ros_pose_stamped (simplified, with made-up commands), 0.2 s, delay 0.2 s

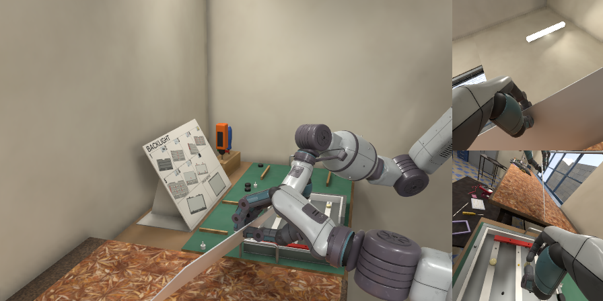R 594 94 68, 0 -1 -100, 41 91 -1, 1, tips 24 43 133, 28 72 136, 9 55 78. L 623 520 251, 84 -22 -50, -48 12 -87, 0, tips 22 -46 151, 32 -62 153, 6 -64 153. Base. Camera 444 1195 599, 30 -91 -28, -95 -31 -1
right_pose: {position: {x: 0.5941, y: 0.0938, z: 0.0676}, orientation: {x: 0.207, y: 0.978, z: -0.005, w: 0.002}}
right_gripper: {position: 0.0007}
right_thumb: {thumb_x: 0.0239, thumb_y: 0.0428, thumb_z: 0.1330}
right_index: {index_x: 0.0276, index_y: 0.0723, index_z: 0.1357}
right_middle: {middle_x: 0.0085, middle_y: 0.0555, middle_z: 0.0783}
left_pose: {position: {x: 0.6229, y: 0.5204, z: 0.2513}, orientation: {x: -0.531, y: 0.684, z: -0.396, w: 0.306}}
left_gripper: {position: 0.0000}
left_thumb: {thumb_x: 0.0222, thumb_y: -0.0462, thumb_z: 0.1515}
left_index: {index_x: 0.0324, index_y: -0.0622, index_z: 0.1530}
left_middle: {middle_x: 0.0060, middle_y: -0.0639, middle_z: 0.1527}
base: {forward: 0.0000, left: 0.0000, turn_left: 0.000}

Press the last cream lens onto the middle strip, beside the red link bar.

right_pose: {position: {x: 0.5912, y: 0.1085, z: 0.0511}, orientation: {x: 0.193, y: 0.981, z: 0.003, w: 0.001}}
right_gripper: {position: 0.0004}
right_thumb: {thumb_x: 0.0243, thumb_y: 0.0484, thumb_z: 0.1307}
right_index: {index_x: 0.0283, index_y: 0.0672, index_z: 0.1333}
right_middle: {middle_x: 0.0085, middle_y: 0.0555, middle_z: 0.0782}
left_pose: {position: {x: 0.6224, y: 0.5201, z: 0.2518}, orientation: {x: -0.530, y: 0.684, z: -0.397, w: 0.306}}
left_thumb: {thumb_x: 0.0240, thumb_y: -0.0687, thumb_z: 0.1423}
left_index: {index_x: 0.0284, index_y: -0.0442, index_z: 0.1440}
left_middle: {middle_x: 0.0068, middle_y: -0.0523, middle_z: 0.1459}
base: {forward: 0.0000, left: 0.0001, turn_left: 0.000}
